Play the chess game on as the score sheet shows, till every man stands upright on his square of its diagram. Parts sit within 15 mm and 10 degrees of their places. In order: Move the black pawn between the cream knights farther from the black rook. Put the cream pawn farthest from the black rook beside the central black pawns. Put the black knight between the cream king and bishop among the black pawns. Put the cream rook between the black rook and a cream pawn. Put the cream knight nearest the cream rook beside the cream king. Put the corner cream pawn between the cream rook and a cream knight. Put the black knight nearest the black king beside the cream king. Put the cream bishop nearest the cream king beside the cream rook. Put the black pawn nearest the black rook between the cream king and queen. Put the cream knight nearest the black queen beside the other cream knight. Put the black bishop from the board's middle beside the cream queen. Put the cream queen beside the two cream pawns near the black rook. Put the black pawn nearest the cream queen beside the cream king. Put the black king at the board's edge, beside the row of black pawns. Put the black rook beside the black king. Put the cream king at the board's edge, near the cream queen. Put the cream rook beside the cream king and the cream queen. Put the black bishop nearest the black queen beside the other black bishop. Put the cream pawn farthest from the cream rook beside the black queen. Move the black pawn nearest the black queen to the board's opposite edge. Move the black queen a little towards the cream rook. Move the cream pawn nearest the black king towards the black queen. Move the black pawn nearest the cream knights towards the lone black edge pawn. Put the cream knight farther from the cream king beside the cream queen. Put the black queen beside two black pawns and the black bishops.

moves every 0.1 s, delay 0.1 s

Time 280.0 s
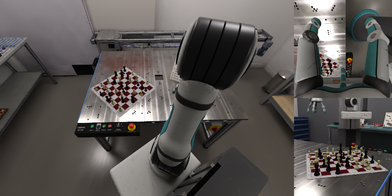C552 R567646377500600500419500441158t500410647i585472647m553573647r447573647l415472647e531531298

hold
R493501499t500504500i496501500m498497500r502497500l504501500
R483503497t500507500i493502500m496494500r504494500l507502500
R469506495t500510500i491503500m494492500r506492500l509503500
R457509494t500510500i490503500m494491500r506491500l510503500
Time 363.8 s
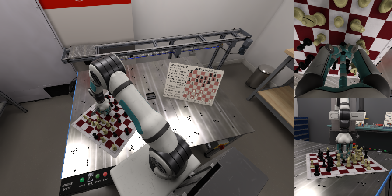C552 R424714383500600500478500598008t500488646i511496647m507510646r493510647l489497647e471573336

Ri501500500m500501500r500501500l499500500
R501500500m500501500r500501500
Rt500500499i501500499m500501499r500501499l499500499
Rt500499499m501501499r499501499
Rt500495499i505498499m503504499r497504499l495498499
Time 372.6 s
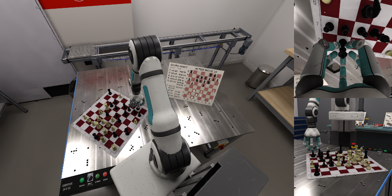C552 R485710399500600500478500597034t500475647i524493646m515520647r485521646l477493646e503561346

R498476498t500501500i499500500r501499500l501500500
R493466493t500503499i497501499m497496498r502497499l503501499
R486462486t500506498i492502497m494492496r505493497l508502497
R477465479t500501500i499500500m499498499r501499500l501500500
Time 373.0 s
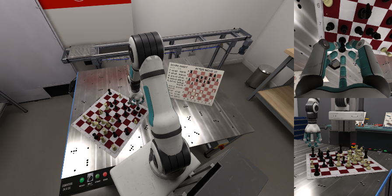C552 R482699397500600501478500598030t500477646i522493646m513518646r486519646l478493646e503553337

R470473473t500499501m502502501r499501501l498499501
R466482469t500497501l496499502
R464488468i502499501
R463493467
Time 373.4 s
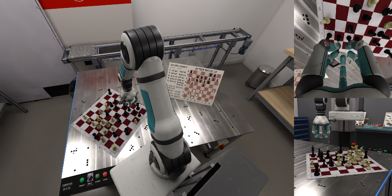C552 R469688385501600501478500598030t500477647i522493646m514518646r487519646l478493646e499546327

R463496467
R463498467
R463498467
R463499466
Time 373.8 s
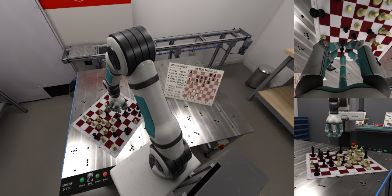C552 R452687370501600501478500598031t500476646i522493646m514519646r486519646l478493647e492545320

R463501466
R463503467
R464504468
R464505468
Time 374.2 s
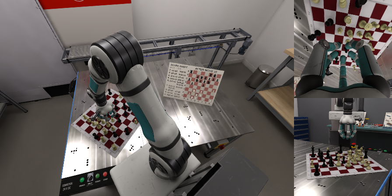C552 R435688356501600501478500598031t500476646i522493646m514519646r486519646l478493647e484546314

R464508467
R465512468
R468515471
R478516479
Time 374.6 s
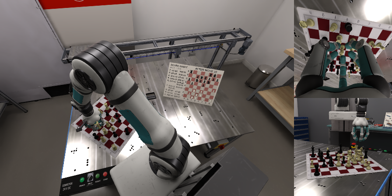C552 R419692342501600501478500598031t500476646i522493646m514519646r486519646l478493647e474551310

R487516487
R495510494
hold
hold
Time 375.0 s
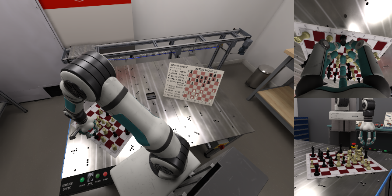C552 R414698337501600500478500598031t500476646i522493646m514519646r486519646l478493647e470555309

hold
hold
R501499500
R501505500
R501517500
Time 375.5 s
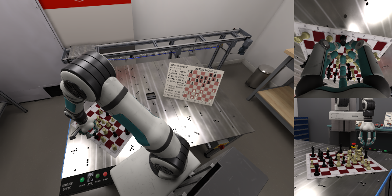C552 R413698337500600500478500597031t500476646i522493646m514519646r486519646l478493647e469555310

R501525500
R501525500
R501520500t500503500i497501500m498498500r502497500l503501500
R501513500t500505500i496501500m497497500r503496500l505501500
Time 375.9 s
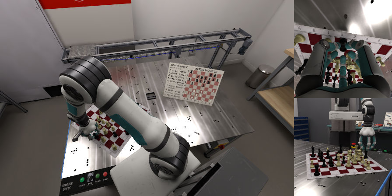C552 R413709337501600500478500597031t500476646i522493646m514519646r486519646l478493647e464562312

R502507500i496502500m497496500
Rt500505500i496502500m497496500r503496500l505502500
Rt500505500i496502500m497496500r503496500l505502500
Rt500503500i495501500m497496500r503496500l505502500
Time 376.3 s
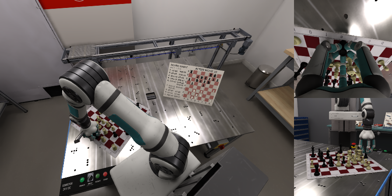C552 R414712337501600500478500597021t500482647i518494647m511515647r489515647l482494647e463563313

Rt500502499i497501498m498497498r502497498l503501498
R501493500t500506496i491502495m494492494r506492494l509503494
R501482500t500510494i486504492m491488491r509488491l514505491
R505468503t500511494i485505491m491487491r509487491l515505491
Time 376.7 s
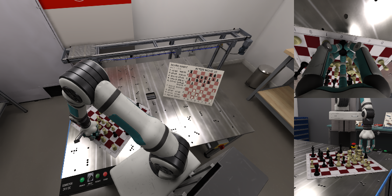C552 R414710337501600500478500597018t500483647i517494646m510514647r490514647l484494647e465561312

R510458509
R518460519500499500500i486505492
R528473530500498500500m491488492
R534486537500497500500
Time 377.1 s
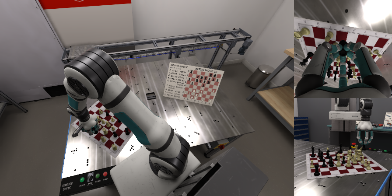C552 R419694343500600501477499597018t500483646i516495646m510514646r490513646l484495646e476551312

R536494540
R536498540500498499500
R537499539500497499500
R537499539500497500500
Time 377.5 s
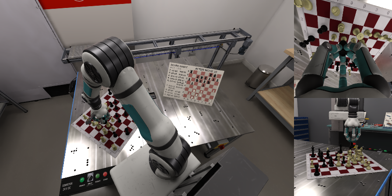C552 R434692361500600500473500596018t500483646i516495646m510514646r490513646l484495646e484549320

R537499540501497500500
R537499540
R537500539500498500500
R537500540500497500500
